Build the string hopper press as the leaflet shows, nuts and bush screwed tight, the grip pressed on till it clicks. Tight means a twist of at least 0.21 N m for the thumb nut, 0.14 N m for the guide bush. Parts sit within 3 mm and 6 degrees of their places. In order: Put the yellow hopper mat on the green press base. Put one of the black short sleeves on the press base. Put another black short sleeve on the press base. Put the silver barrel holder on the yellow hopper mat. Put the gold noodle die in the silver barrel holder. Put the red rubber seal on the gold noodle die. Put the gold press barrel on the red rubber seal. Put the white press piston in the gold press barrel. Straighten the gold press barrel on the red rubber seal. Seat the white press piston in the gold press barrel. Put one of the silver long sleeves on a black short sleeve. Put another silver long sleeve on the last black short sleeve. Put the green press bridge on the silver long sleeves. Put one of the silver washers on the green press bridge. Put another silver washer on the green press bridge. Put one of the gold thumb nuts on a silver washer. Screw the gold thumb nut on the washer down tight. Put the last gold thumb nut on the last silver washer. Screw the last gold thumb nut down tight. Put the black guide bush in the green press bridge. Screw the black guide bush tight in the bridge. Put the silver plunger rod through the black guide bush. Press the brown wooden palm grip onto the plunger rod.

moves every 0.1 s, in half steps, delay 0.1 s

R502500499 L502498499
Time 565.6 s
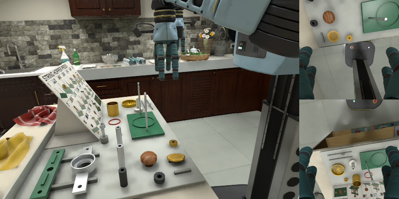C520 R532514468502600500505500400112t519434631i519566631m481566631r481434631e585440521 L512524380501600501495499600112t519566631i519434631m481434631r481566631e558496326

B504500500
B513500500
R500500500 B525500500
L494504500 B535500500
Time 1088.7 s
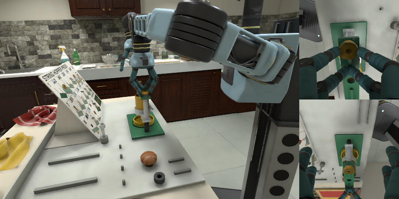C520 R482533462505597477598500520112t518434631i519566631m481566631r481434631e545493514 L495544406499600501401499488022t519518631i519480631m481494630r481505630e523498336

L511496501500550500500
L511496501500548500500
L510496499500548500500
L510496499500550500500
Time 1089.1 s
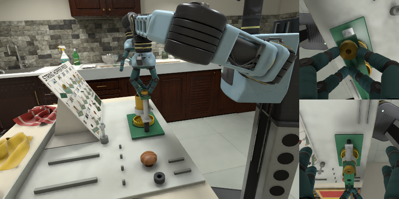C520 R482533462505597477598500520112t518434631i519566631m481566631r481434631e545493514 L496544406500600501402499520022t519518631i519480631m481494630r481505630e523500335

L510496499500550500500
L510498497501550502500
L510498497501548502500
L510498497498548501500
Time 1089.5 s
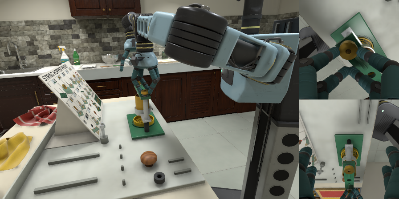C520 R482533462505597477598500520112t518434631i519566631m481566631r481434631e545493514 L497544405500600502412499548022t519518631i519479631m481494630r481505630e523501334

L507498496498550501500
L507498496500550500500e501500498
L507498496500550500500
L507498496500550500500
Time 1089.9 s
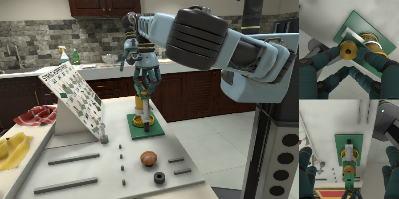C520 R482533462505597477598500520112t518434631i519566631m481566631r481434631e545493514 L498544404500600501429499571022t519518631i519479631m481494630r481505630e523501334

L507498494501550502500
L507498494501550502500
L505498495501548502500t500491498i500519493
L505498495500548500500
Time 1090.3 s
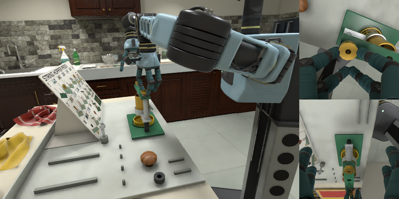C520 R482533462505597477598500520112t518434631i519566631m481566631r481434631e545493514 L499544403500600501450499586022t518518631i519479631m481494630r481505630e524502333

L505498495500546500500
L503498497500534500500
hold
hold
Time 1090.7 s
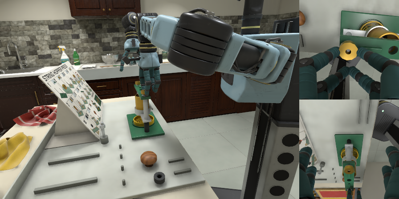C520 R482533462505597477598500520112t518434631i519566631m481566631r481434631e545493514 L499544402501600501472499596022t518518631i519479631m481494630r481505630e524503332

hold
hold
L502498499500516500500
L503500495500532500500
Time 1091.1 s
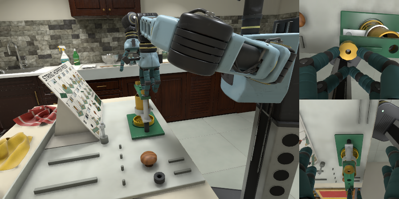C520 R482533462505597477598500520112t518434631i519566631m481566631r481434631e545493514 L500544402501600501475499597022t518518631i519479631m481494630r481505630e524503332

L505500495500544500500
L504500493501548502500
L504500493501550502500
L502498493500550500500e503500495
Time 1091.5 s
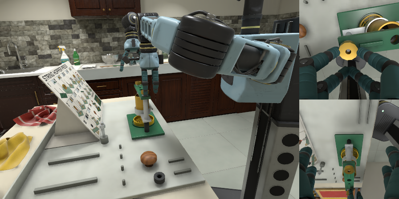C520 R482533462505597477598500520112t518434631i519566631m481566631r481434631e545493514 L500544401501600501498499600022t519518631i519479631m481496630r481504630e524504331

L502498493498550501500
L500498494498550501500
L500498494500550500500
L500496494500550500500
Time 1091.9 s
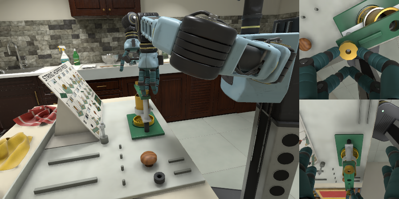C520 R482533462505597477598500520112t518434631i519566631m481566631r481434631e545493514 L499544400501600501530499595022t519518631i519479631m481496630r481504630e525505329

L500496494500548500500
L498498494500548500500
L498498494500550500500
L498496494500550500500t500490496i501519492
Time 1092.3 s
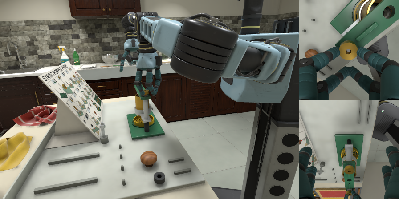C520 R482533462505597477598500520112t518434631i519566631m481566631r481434631e545493514 L499544398501600500553499585022t519518631i519479631m481496630r481504630e525506329

L498498494501550502500
L496498495501550502500
L496498495501550502500
L497496497500548500500
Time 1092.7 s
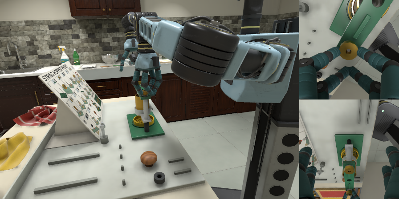C520 R482533462505597477598500520112t518434631i519566631m481566631r481434631e545493514 L498544397501600500576499566022t519518631i519480631m481496630r481504630e526507328

L497498497500548500500e501498502
L495498497500548500500
L495498497500550500500
L495498497500550500500
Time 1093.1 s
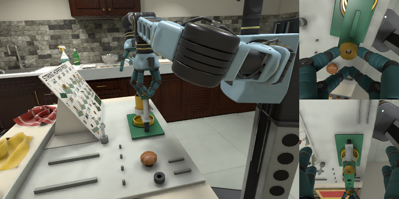C520 R482533462505597477598500520112t518434631i519566631m481566631r481434631e545493514 L497544397501600500592499538022t519518631i519480631m481496630r481504630e526507328

L495498497500550500500
L494498500501550502500
L494498500501550502500
L494498500501548502500
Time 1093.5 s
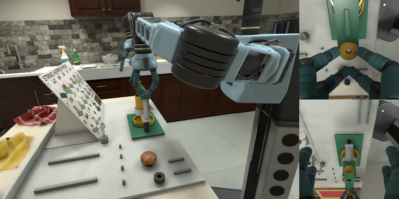C520 R482533462505597477598500520112t518434631i519566631m481566631r481434631e545493514 L495545396501600500599499513022t519518631i519480631m481496630r481504630e526508328

L494498500500548500500
L494498502498548501500
L494498502498550501500
L495496504500550500500
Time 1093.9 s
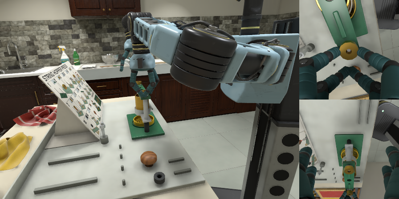C520 R482533462505597477598500520112t518434631i519566631m481566631r481434631e545493514 L494545396501600499599499485022t519519631i519480631m481496630r481504630e525509328

L495496504500550500500
L497498503501548502500e497498505
L497498505501548502500
L497498505501550502500
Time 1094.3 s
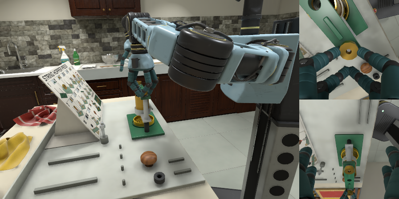C520 R481533462505597477598500520112t518434631i519566631m481566631r481434631e545493514 L493545397500600499590499457022t519518631i519480631m481496630r481504630e524509329

L497498505500550500500
L498498507500550500500
L498496507500550500500
L498496507500546500500
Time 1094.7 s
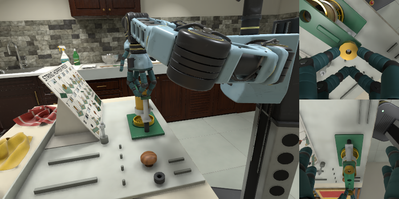C520 R481533462505597477598500520112t518434631i519566631m481566631r481434631e545493514 L492545398500600499574499433022t519518631i519480631m481496630r481504630e524509330

L500498506500534500500t500490497i501519493
L501498504i501519493
Li501519493
Li501519493
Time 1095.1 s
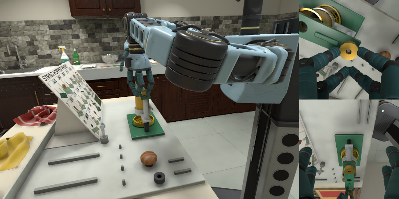C520 R482533462505597477598500520112t518434631i519566631m481566631r481434631e545493514 L491545398500600499561499420022t519518631i519480631m481496630r481504630e523510331

Li501519493
Li501519493
Lt500495499i501510497m500507497r500493497
Lt500499500i500499500m500500499r500500501
Lt500502500i500498500m500498500r500502500
Lt500504500i500496500m500496500r500504500
Lt500510500i500490500m500484501r500516500
Lt500514500i500485500m500477501r500523501
Lt500508500i500491500
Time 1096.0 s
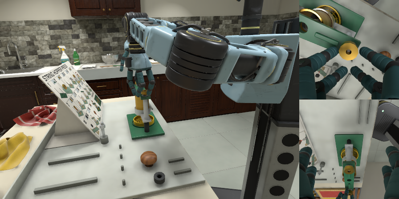C520 R482533462505597477598500520112t518434631i519566631m481566631r481434631e545494514 L491544398500600499560499420037t519526632i519473631m481486631r481514631e523510331

Li500498500m500487500r500513500
hold
hold
L504496499500490500500
